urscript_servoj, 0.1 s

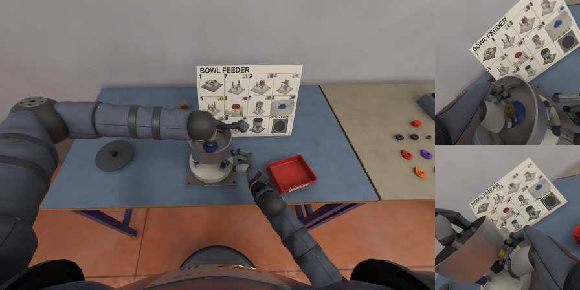R joints -13 16 -26 111 -15 -17 103, 468 -39 106, 46 83 -31, 88 -48 0, 15, tips 15 31 124, 24 60 125, 6 61 125, -10 43 56, -22 42 50. L joints 77 24 -97 111 37 -84 94, 503 26 165, 0 0 -100, -100 -3 0, 26, tips 16 -26 124, 24 -67 125, 5 -68 125, -10 -42 56, -22 -42 50. Torso joints 799. Base. Head 0 55. Camera 122 -1 680, 57 0 -82, 0 -100 0
servoj([-0.2311, 0.2765, -0.4594, 1.9307, -0.2593, -0.3027, 1.7904]) # right
rq_move(216) # right
set_thumb([0.015, 0.031, 0.124]) # right
set_index([0.024, 0.060, 0.125]) # right
set_middle([0.006, 0.061, 0.125]) # right
set_ring([-0.010, 0.043, 0.056]) # right
set_little([-0.022, 0.042, 0.050]) # right
servoj([1.3426, 0.4272, -1.7003, 1.9334, 0.6482, -1.4626, 1.6437]) # left
rq_move(185) # left
set_thumb([0.016, -0.026, 0.124]) # left
set_index([0.024, -0.067, 0.125]) # left
set_middle([0.005, -0.068, 0.125]) # left
set_ring([-0.010, -0.042, 0.056]) # left
set_little([-0.022, -0.042, 0.050]) # left
set_torso([0.799])
set_base([0.000, 0.000, 0.0000])
set_head([-0.0010, 0.9591])

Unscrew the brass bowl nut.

servoj([-0.2296, 0.2776, -0.4601, 1.9280, -0.2576, -0.3030, 1.7909]) # right
rq_move(255) # right
set_thumb([0.017, 0.043, 0.121]) # right
set_index([0.022, 0.056, 0.123]) # right
set_middle([0.006, 0.053, 0.121]) # right
set_little([-0.022, 0.042, 0.051]) # right
servoj([1.3933, 0.5447, -1.7524, 1.9554, 0.7026, -1.1080, 1.2532]) # left
rq_move(175) # left
set_thumb([0.015, -0.024, 0.124]) # left
set_index([0.024, -0.069, 0.125]) # left
set_middle([0.005, -0.070, 0.125]) # left
set_ring([-0.011, -0.043, 0.056]) # left
set_little([-0.021, -0.041, 0.051]) # left
set_base([0.000, 0.000, -0.0006])
